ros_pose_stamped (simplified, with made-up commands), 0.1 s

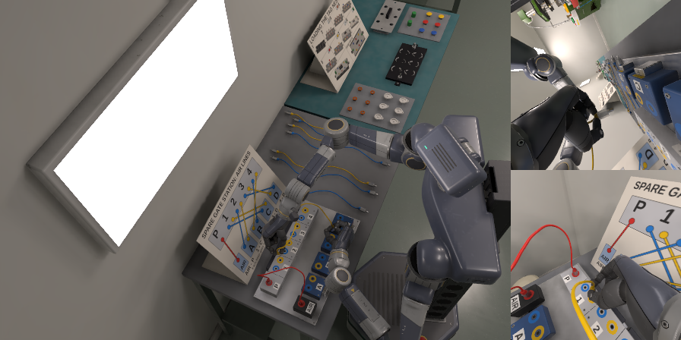R 542 117 115, -22 52 -83, 96 28 -8, 0, tips 16 35 124, 16 57 125, 7 44 64, -10 43 57, -22 41 52. L 362 4 138, 59 -77 -24, 78 62 -5, 0, tips 17 -35 107, 19 -55 108, 7 -45 63, -10 -43 56, -22 -42 51. Base. Camera 369 759 1633, 16 -53 -83, -98 -14 -11
right_pose: {position: {x: 0.5424, y: 0.1174, z: 0.1149}, orientation: {x: -0.584, y: -0.757, z: -0.144, w: 0.256}}
right_gripper: {position: 0.0003}
right_thumb: {thumb_x: 0.0157, thumb_y: 0.0354, thumb_z: 0.1242}
right_index: {index_x: 0.0161, index_y: 0.0571, index_z: 0.1252}
right_middle: {middle_x: 0.0069, middle_y: 0.0444, middle_z: 0.0643}
right_ring: {ring_x: -0.0104, ring_y: 0.0426, ring_z: 0.0571}
right_little: {little_x: -0.0221, little_y: 0.0411, little_z: 0.0519}
left_pose: {position: {x: 0.3621, y: 0.0044, z: 0.1384}, orientation: {x: 0.330, y: 0.713, z: -0.286, w: 0.548}}
left_gripper: {position: 0.0001}
left_thumb: {thumb_x: 0.0173, thumb_y: -0.0347, thumb_z: 0.1066}
left_index: {index_x: 0.0187, index_y: -0.0549, index_z: 0.1077}
left_middle: {middle_x: 0.0068, middle_y: -0.0447, middle_z: 0.0628}
left_ring: {ring_x: -0.0104, ring_y: -0.0429, ring_z: 0.0561}
left_little: {little_x: -0.0219, little_y: -0.0417, little_z: 0.0510}
base: {forward: 0.0000, left: 0.0000, turn_left: 0.000}

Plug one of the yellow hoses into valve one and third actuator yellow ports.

right_pose: {position: {x: 0.5425, y: 0.1172, z: 0.1152}, orientation: {x: -0.584, y: -0.757, z: -0.144, w: 0.256}}
right_gripper: {position: 0.0000}
right_thumb: {thumb_x: 0.0164, thumb_y: 0.0402, thumb_z: 0.1229}
right_index: {index_x: 0.0169, index_y: 0.0518, index_z: 0.1235}
right_middle: {middle_x: 0.0069, middle_y: 0.0442, middle_z: 0.0653}
right_ring: {ring_x: -0.0104, ring_y: 0.0417, ring_z: 0.0587}
right_little: {little_x: -0.0217, little_y: 0.0411, little_z: 0.0520}
left_pose: {position: {x: 0.3621, y: 0.0045, z: 0.1386}, orientation: {x: 0.331, y: 0.713, z: -0.286, w: 0.548}}
left_gripper: {position: 0.0006}
left_thumb: {thumb_x: 0.0183, thumb_y: -0.0427, thumb_z: 0.1026}
left_index: {index_x: 0.0197, index_y: -0.0487, index_z: 0.1045}
left_middle: {middle_x: 0.0068, middle_y: -0.0445, middle_z: 0.0629}
left_ring: {ring_x: -0.0105, ring_y: -0.0432, ring_z: 0.0560}
left_little: {little_x: -0.0213, little_y: -0.0409, little_z: 0.0514}
base: {forward: -0.0002, left: -0.0001, turn_left: 0.000}
